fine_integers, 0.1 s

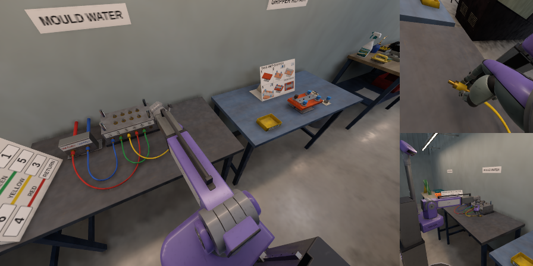R 617 -158 76, 16 -10 -98, -91 -40 -11, 11, tips 15 34 122, 24 61 123, 6 60 123, -8 28 64, -17 31 56. Base. Camera 19 123 808, 53 -40 -75, -60 -80 0
61678,-15755,7628,-26089,17155,-3033,1141,1460,3429,12206,2360,6144,12266,636,5995,12255,-783,2831,6397,-1673,3131,5607,0,0,0

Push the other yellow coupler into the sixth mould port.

63325,-12122,7810,-27672,14412,-2569,0,1711,5634,11304,2218,5003,11967,533,4948,11855,-805,2836,6284,-1610,3140,5652,-2,4,1
